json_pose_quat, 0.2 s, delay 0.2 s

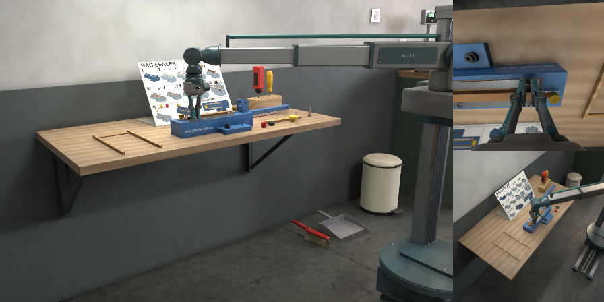R 829 -575 900, 0 0 -100, 100 -1 0, 8. Base. Camera 1687 867 1227, -55 -79 -27, -82 58 -1
{"arm": {"position": [0.829, -0.575, 0.900], "rotation": [0.001, 0.709, 0.705, 0.000], "gripper": 0.008}, "base": [0.000, 0.000, 0.000]}

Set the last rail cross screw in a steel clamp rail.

{"arm": {"position": [0.828, -0.574, 0.901], "rotation": [0.001, 0.706, 0.708, 0.000], "gripper": 0.023}}
